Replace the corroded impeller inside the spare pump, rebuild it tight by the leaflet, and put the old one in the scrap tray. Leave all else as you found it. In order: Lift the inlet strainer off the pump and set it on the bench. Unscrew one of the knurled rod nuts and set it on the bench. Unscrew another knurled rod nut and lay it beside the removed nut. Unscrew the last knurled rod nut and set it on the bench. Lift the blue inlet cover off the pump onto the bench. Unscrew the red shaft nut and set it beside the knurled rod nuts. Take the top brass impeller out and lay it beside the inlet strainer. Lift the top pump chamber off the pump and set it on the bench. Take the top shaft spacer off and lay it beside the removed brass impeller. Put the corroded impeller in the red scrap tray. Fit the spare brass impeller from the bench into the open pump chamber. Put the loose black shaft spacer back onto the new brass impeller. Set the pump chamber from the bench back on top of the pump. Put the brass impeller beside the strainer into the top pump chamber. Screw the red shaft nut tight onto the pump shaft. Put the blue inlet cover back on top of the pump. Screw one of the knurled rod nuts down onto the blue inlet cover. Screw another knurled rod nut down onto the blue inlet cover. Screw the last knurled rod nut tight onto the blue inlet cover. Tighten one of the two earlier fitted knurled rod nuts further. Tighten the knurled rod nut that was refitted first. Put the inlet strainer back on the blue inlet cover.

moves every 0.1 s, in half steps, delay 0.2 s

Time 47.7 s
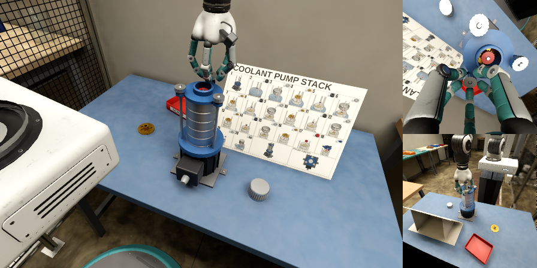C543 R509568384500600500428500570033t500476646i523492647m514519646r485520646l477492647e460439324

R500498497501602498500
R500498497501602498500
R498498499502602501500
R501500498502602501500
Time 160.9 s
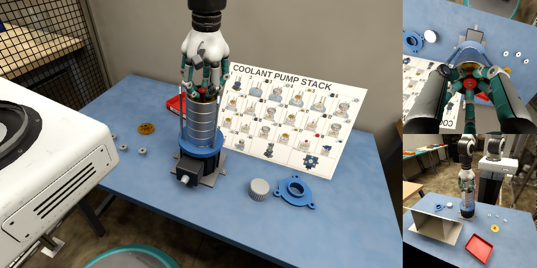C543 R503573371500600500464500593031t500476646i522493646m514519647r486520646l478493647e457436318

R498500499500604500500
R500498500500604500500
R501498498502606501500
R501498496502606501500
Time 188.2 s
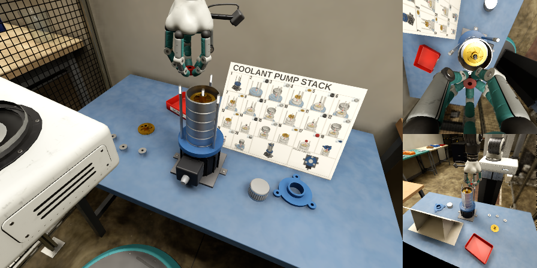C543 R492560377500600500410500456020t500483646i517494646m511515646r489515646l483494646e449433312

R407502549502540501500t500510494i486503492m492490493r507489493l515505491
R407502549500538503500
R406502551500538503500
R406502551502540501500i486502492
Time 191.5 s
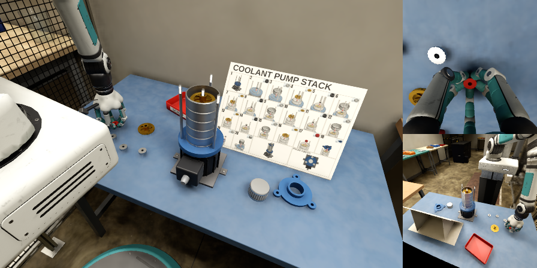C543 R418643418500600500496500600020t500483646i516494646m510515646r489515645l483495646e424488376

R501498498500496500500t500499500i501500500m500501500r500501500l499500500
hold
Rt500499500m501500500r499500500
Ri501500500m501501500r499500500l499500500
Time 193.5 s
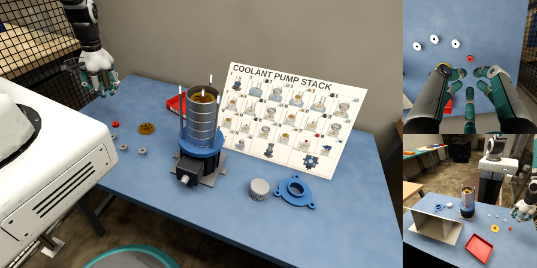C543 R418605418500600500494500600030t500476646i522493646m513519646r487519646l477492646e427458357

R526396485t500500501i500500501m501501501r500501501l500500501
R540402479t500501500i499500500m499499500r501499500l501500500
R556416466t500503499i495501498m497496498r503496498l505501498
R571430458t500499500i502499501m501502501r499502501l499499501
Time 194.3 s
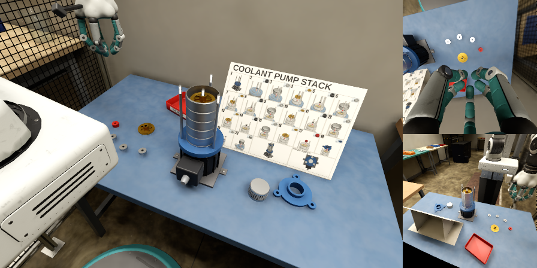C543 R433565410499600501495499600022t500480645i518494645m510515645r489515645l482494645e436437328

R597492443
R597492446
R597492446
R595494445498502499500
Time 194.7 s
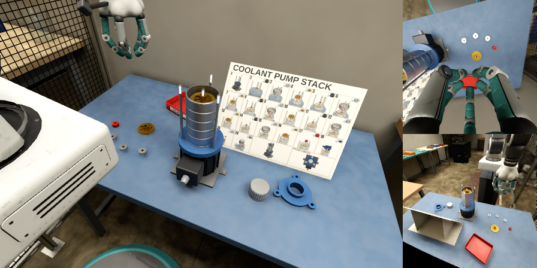C543 R456560397499600500495500600027t500478647i521493647m512517646r488518646l480493646e441434319

R597494446
R598494445
R598492445
R594492446
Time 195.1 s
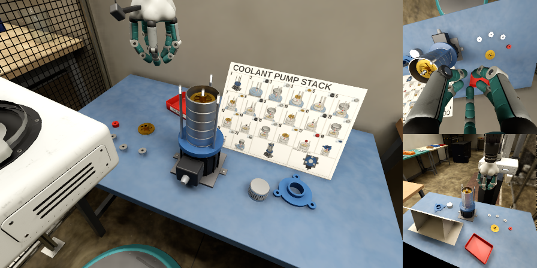C543 R474559387499600500496500600027t500478647i521493647m512517646r488518646l480493646e444433313

R588500450
R578508456
R550518472
R522524487
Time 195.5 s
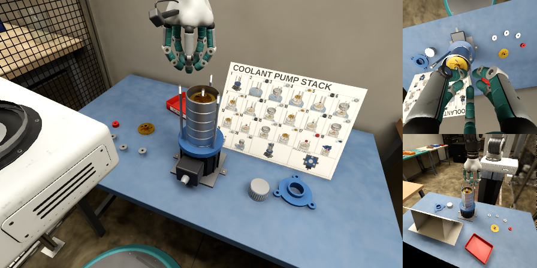C543 R496558374499600500496500600027t500478647i521493647m512517646r488518646l480493646e448433310

R505518497
hold
hold
hold
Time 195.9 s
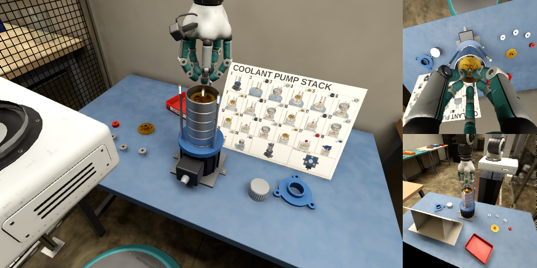C543 R503562371500600500496500600027t500478647i521493647m512517646r488518646l480493646e452434312

hold
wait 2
R500506497
R500518497
R501532498502502501500
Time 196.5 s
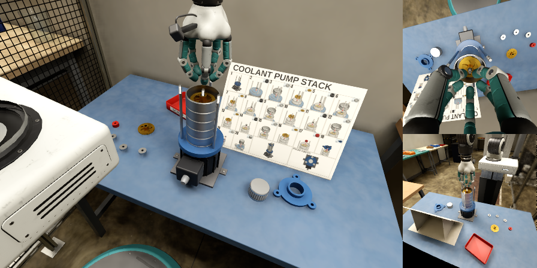C543 R503562371500600500496500600027t500478647i521493647m512517646r488518646l480493646e452434312

R500540500
R500542497
R500538497
R500528497
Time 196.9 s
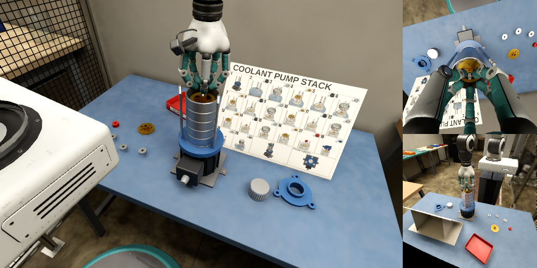C543 R503568371499600500497500600027t500478647i521493647m512517646r488518646l480493646e455435316

R500518497t500502500i499501500m499499500r500499500l501501500
R500510497t500505500i495502500m497496500r502496500l504502500
R501506498t500505500
Rt500505500i495502500m497496500r503496500l505501500
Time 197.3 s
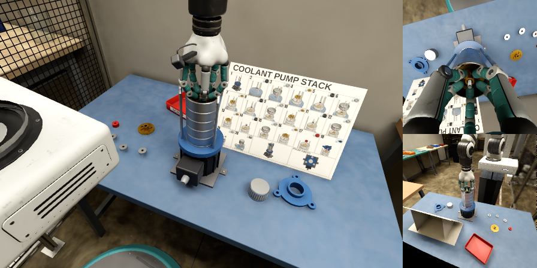C543 R503576371499600500497500600026t500479647i520493647m512517647r488518646l480493646e459437320

Rt500505500i495502500m497496500r503496500l505501500
Rt500505500i497501500m497496500r503496500l505501500
Rt500500499i500500499m500499500r503496500l505502500
Rt500504498i494502497m497495497r503496497l505502497
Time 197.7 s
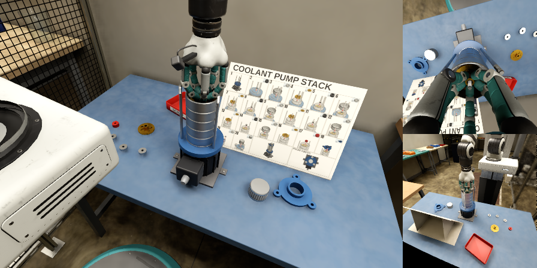C543 R503576371499600500497500600016t500484647i516495647m509513647r490513647l485495647e459437320

Rt500510494i486505492m492488491r508490492l512504492
Rt500515491i478507486m487482486r511485487l518506487
Rt500515491i478507486m487482486r512484487l519507487
R498498499
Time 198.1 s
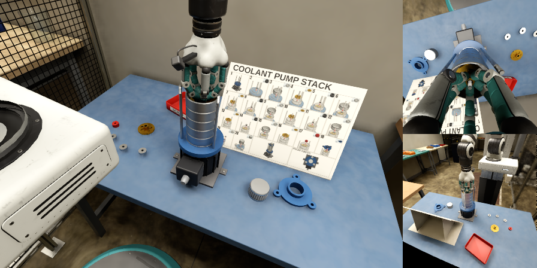C543 R503576371499600500497500600014t500485647i515495647m509513647r492512646l487495647e459437320

R498486499l518506488
R500472497t500510495i485506491m492486491r508490493l512504492
R500456497t500511494i483506490m491484490r510489491l514505491
R501444496t500510495i485506491m492486491r509490493l512504492
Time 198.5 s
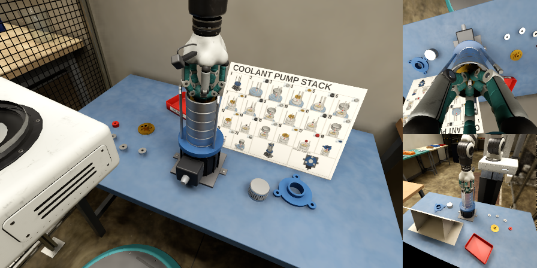C543 R503575371499600500497500600012t500486646i514495646m508513646r492511646l487496646e459437320

R509434484
R519432466t500511493i483507489m491484489r510488491l515505491
R535458438500500500500t500513493i481507488m489482488r511486489l517505490
R549490416t500514491i479508486m488481486r512485487l518506488
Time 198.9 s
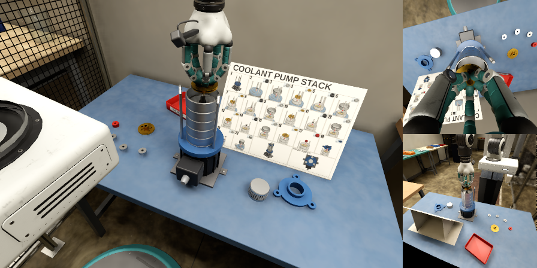C543 R504562369500600500497500600013t500486646i514495647m508513646r492511646l487496646e453434313

R557504406t500514492
R557506406r512485488
R554512407m489481486
R553522408
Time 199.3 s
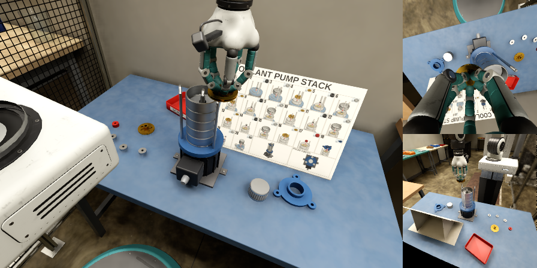C543 R515559352499600501497499600012t500486646i514495646m508513646r492511646l488496646e451432306

R549538413
R547556421
R538576438
R526592454
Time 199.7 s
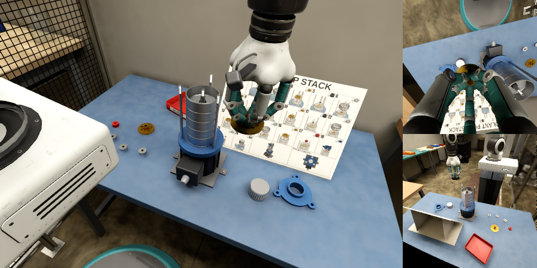C543 R526566333499600501497499600012t500486646i514495646m508513646r492511646l488496646e457433303

R515602473
R506606487
R501608496
R498608499
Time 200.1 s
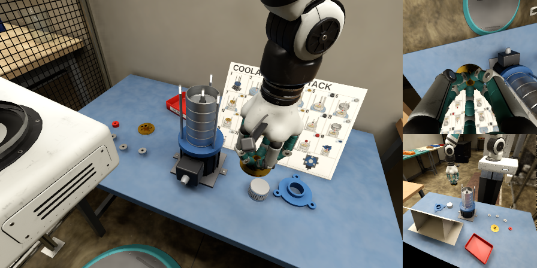C543 R531583324499600501497499600012t500486646i514495646m508513646r492511646l488496646e473439306

R497608500
R497606500i479509486m490480486r512486489l518505489
R497606500
R497604500
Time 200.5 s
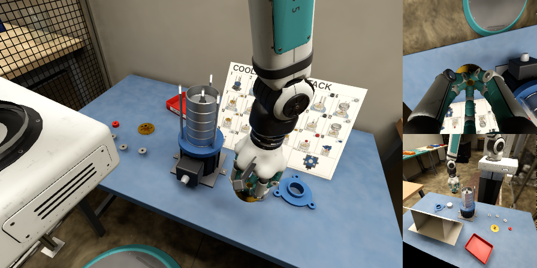C543 R531610324499600500497500600012t500486646i514495646m508513646r492511646l488496646e491452311

R497596500
R498582499
R498560499
R498538499
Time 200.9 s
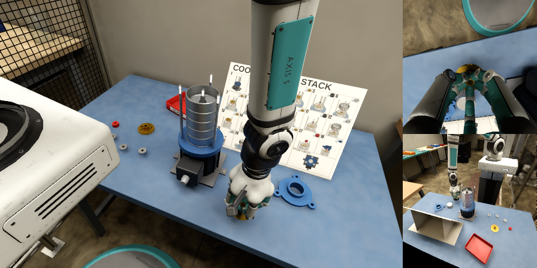C543 R531632324499600500497500600012t500486646i514495646m509512646r492511646l488496646e506469316

R498524499
R496518499
hold
hold
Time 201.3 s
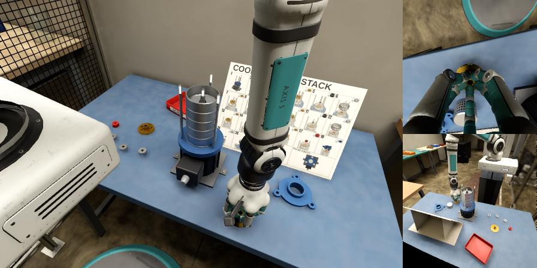C543 R532640324499600500497500600012t500486646i514495646m509512646r492511646l488496646e511478317

R498500499
hold
Rt501510494i484508490m492485490r510490492l513504492
R498500499500504500500t500504498i494503497m497494497r503496497l505501497
R498500499500506500500t500499500i501500500m500501500r499500500l499500500
hold
Rt500499500i501500500m500501500r500501500
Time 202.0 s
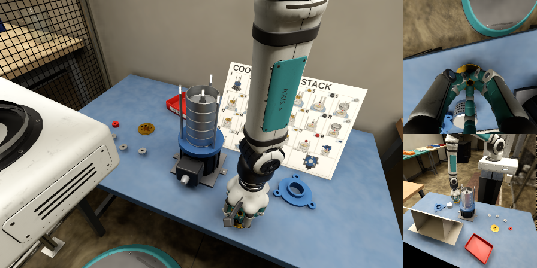C543 R531641324499600500497500600013t500486646i514495646m509512646r492511646l487496646e512479318

Rm501500500r500501500l500499500
Rt500497500i503499500m502502500r499502500l497499500
Rt500492500i507498500m505506500r496506500l492497500
Rt500487500i512497500m507510500r494508500l487496500
Rt500486500i513496500m508511500r493509500l487496500
R498498499t500489500i511497500m507509500r494508500l489497500
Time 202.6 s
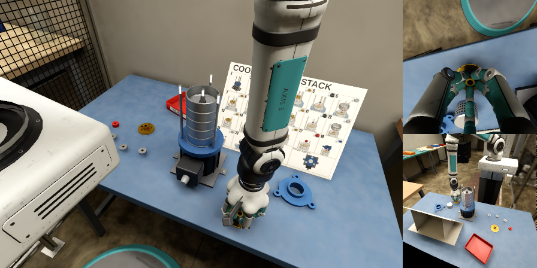C543 R531641324499600500500500600020t500482646i517494646m511515646r490514646l484494646e512479318

R498488499t500493500m505506500r496506501l492498500
R498472499t500495500r497505500
R498448499t500496501i504499501m502503501r496505501l496498501
R498428499t500495501i506498501m503505501r495507501l494498501
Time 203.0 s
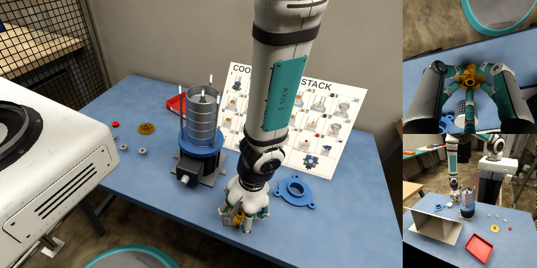C543 R531641324499600500500500600046t500468646i530490646m519526646r483523646l470490646e511478317

R498416499t500493500i508497500m505507500r494508500l492497500
R498414499t500491500i510497500m506508500r494509500l490497500
R498414499500500500500t500489500i511496500m507509500r493510500l489497500
R498414499t500489500i511496500m507509500r493510500l489496500
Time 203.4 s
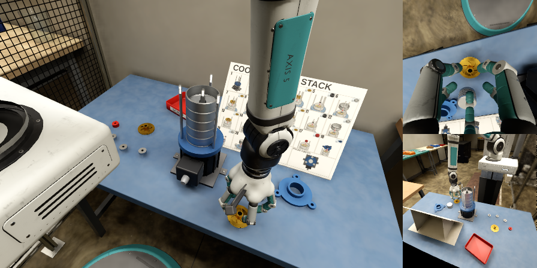C543 R531627324500600500500500600060t500461647i536488647m522531647r478530647l464488647e504466315

R498414499t500489500i511496500m507510500r493510500l489496500
R498414499t500489500i511496500m507510500r493509500l489496500
R498414499m505507500
R500412500
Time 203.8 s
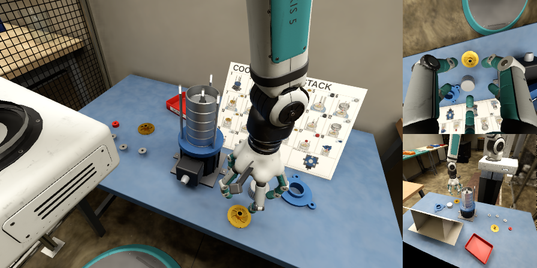C543 R531610324500600500500500600083t500450647i547485647m529540647r471540647l453485646e492452311

R499410502
R495406506i501500500
R488404516500498500500
R481406528
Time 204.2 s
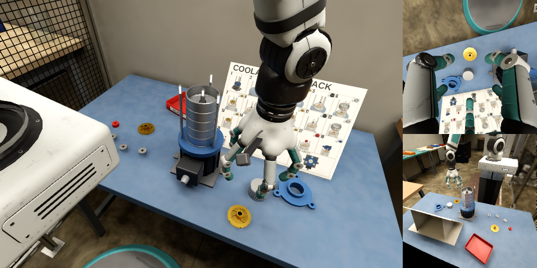C543 R531589324500600500500500600102t500441647i556481647m535548647r465547647l444482646e477441307

R471416546
R463430561
R457448571500498503500
R453462579
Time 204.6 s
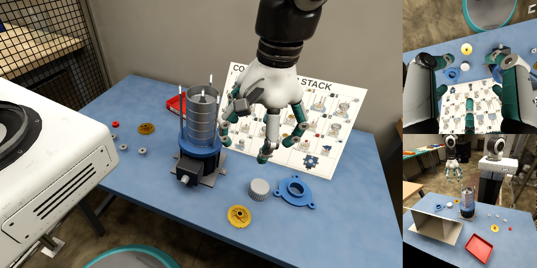C543 R527569330501600500499500600102t500441647i556482647m535548647r465548647l444482646e460434304

R451476584502498501500
R448484587
R445488588
R448492585
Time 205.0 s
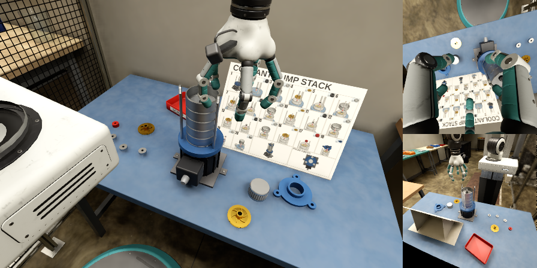C543 R519560345500600500498500600102t500441647i556482647m535548647r465548647l444482646e452432304

R455500577
R462508565502498501500
R477518539
R491522513
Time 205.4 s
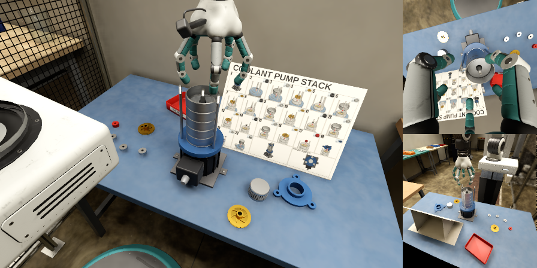C543 R506558366500600500498500600102t500441647i556482647m535548647r465548647l444482646e450432308

R500514500
hold
R500500497
hold
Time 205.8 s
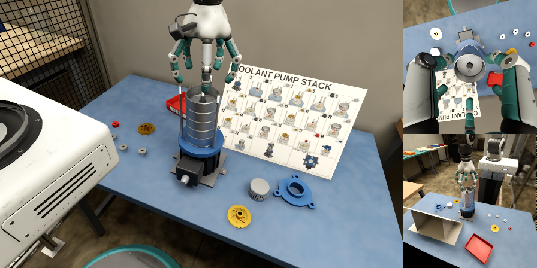C543 R503562371500600500497500600102t500441647i556482647m535548647r465548647l444482646e452434312

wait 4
R500498497
hold
hold
R500508497
R500520497
R500534497498500499500
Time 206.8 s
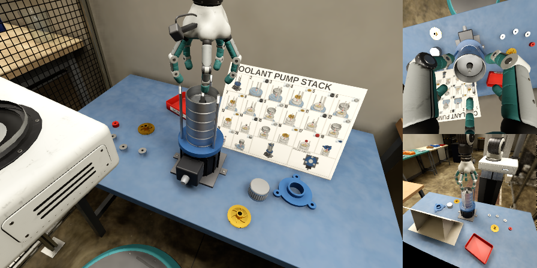C543 R503562371500600500497500600102t500441647i556482647m535548647r465548647l444482646e452433312

R501544498
R500546500
R500540497
R500530497
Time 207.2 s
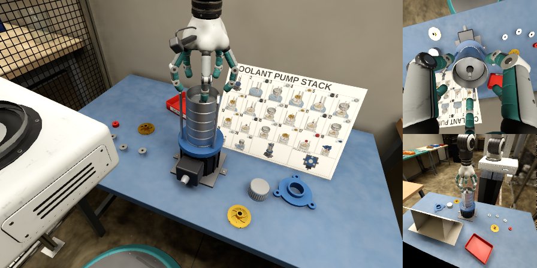C543 R503569371500600499497501600102t500441647i556482647m535548647r465548647l444482646e455435316

R500522497t500502500i499501500m499499500r501499500l502501500
R500512497t500505500i495502500m497496500r503496500l505502500
R500506497
Rt500505500i495502500m497496500r503496500l505502500
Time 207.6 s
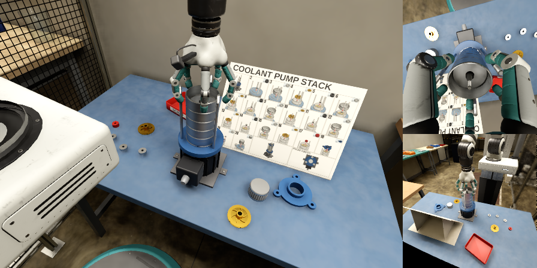C543 R503576371500600499497501600102t500441647i556482647m535548647r465548647l444482646e459437320

Rt500505500i495502500m497496500r503496500l505502500
Rt500505500i495502500m497496500r503496500l505501500
Rt500501500i495502500m497496500r503496500l505501500
Ri499500500m500499500r501499500l501500500
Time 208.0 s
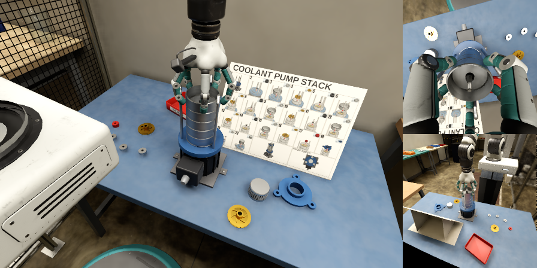C543 R503577371500600500497500600091t500447647i551483647m531543647r468543647l450484647e459438321

Rt500506499i492503499m495493499r505493499l508502499
Rt500513497i484505496m490487496r510487496l516505496
Rt500517496i478507494m487482494r513482494l522507494
R500496497l521507495
R500486497m488483495
R500472497t500515497
R500456497
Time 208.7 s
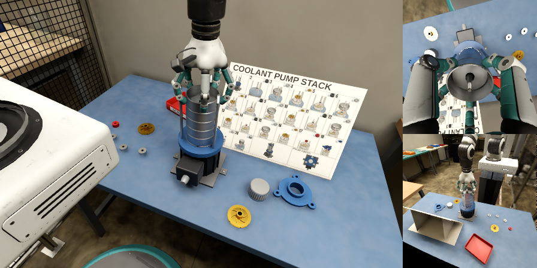C543 R503577371500600500497500600085t500449646i549484646m529541646r470540646l452485646e459438321

R500442497
R498428499
R495420503
R472434523
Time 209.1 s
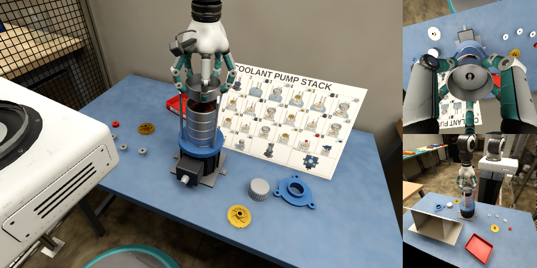C543 R503567371500600500497500600085t500449646i549484646m530541646r470540646l452485646e455435316

R447458546
R429482563
R424498569
R423504571
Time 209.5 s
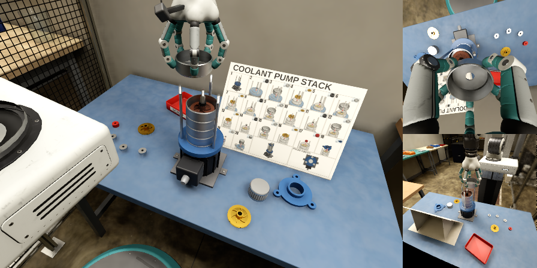C543 R495555378501600500497500600085t500449646i549484646m529541646r470540646l452485646e448433311

R421504570502500501500
R421504570
R421504570
R421504570
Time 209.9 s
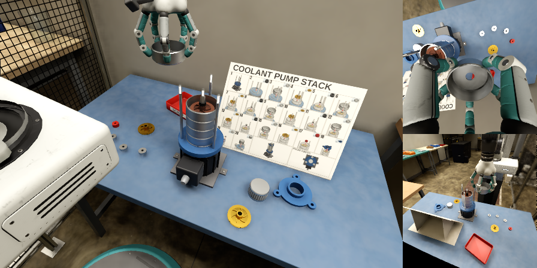C543 R478556394501600499497501600085t500449646i549484646m530541646r470540646l452485646e446434317

R421504570
R421504570
R421504570i479505495m489483495l520506495
R424504569
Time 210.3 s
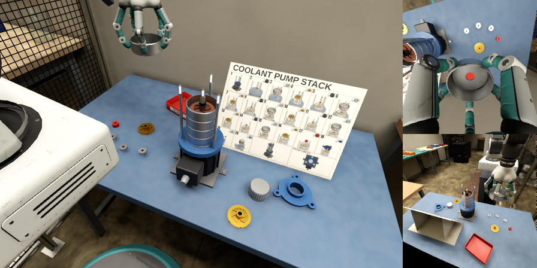C543 R461557410501600499497501600085t500449646i549484646m530541646r470540646l452485646e443437326

R424506569
R424512567
R425522565
R431540562
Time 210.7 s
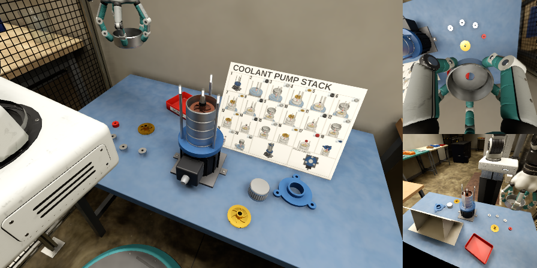C543 R444559426501600499497501600084t500449646i549484646m530540646r471540646l453485646e439442338

R439556556
R451572545
R461586533
R475596520
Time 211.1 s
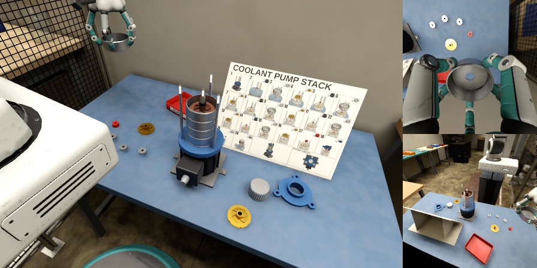C543 R430568438501600499497501600084t500449646i549484646m530540646r471540646l453485646e434451351

R485602511
R497604503
R501604498
R503604497
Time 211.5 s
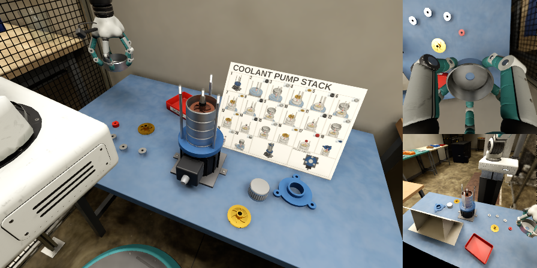C543 R423591444501600499497501600084t500449646i549484646m530540646r471540646l453485646e430464363

R503604497
R503602497
R502602494
R501592496
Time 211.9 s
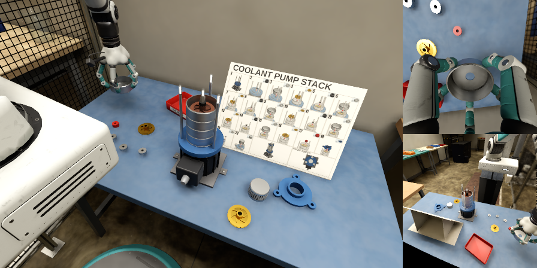C543 R423615444500600499497501600084t500449646i549484646m530540646r471540646l453485646e429477372

R503580497
R501556498
R501536496
R501520498
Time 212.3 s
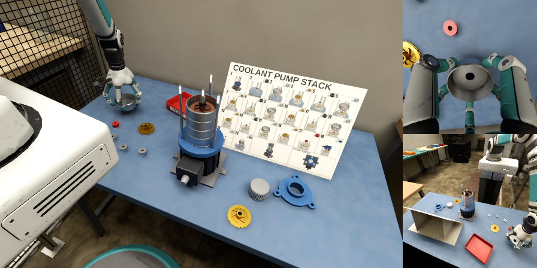C543 R424635444500600499497501600084t500449646i549484646m530540646r471540646l453485646e429492378

R503516497
hold
R500500497
Ri478505495l521505495
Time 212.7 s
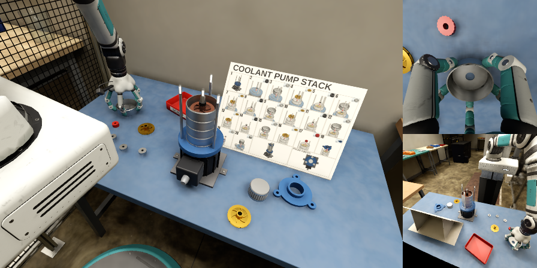C543 R424640444500600500497500600084t500449646i549484646m530540646r471540646l453485646e429498380

hold
Rt500512498i483504497m491487497r509487497l516504497
R500498497500498500500t500504499i494501499m497496499r503496499l505501499
R500498497500494500500t500499500i501500500m500501500r500501500l499500500
hold
Rt500499500m501500500r500501500
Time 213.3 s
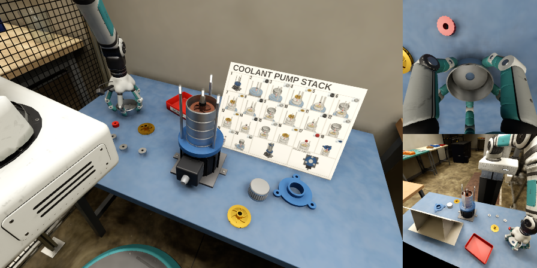C543 R424640444500600499496501600085t500449646i549484647m530541646r471540646l452484646e429498380

Ri500499500m501500500l499500500
Rt500497500i502499500m502502500r499502500l497499500
Rt500493500i507497500m504506500r495506500l493498500
Rt500491500i510497500m506508500r493509500l490497500
R501498498i507498500r495507500
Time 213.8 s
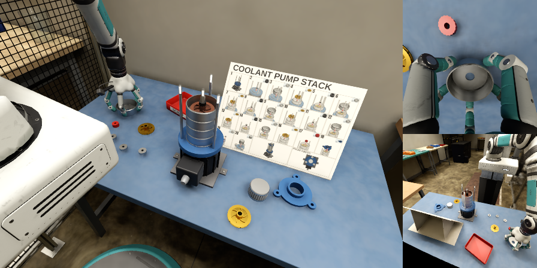C543 R424640444500600499494501600090t500446646i551483647m531543646r469542646l450484646e429498380

R501496498l496499500
R501484498
R500466497t500503500i498501500m498498500r502498500l503501500
R500444497t500506500i495502500m496495500r504495500l506502500
